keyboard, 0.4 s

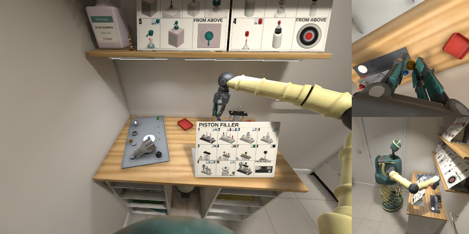R 281 466 646, 0 100 1, -74 0 68, 22. Base. Camera 641, 0 61 79, 100 0 0

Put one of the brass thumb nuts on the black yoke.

> d92 r19 w38 k2 q28 j1 x9
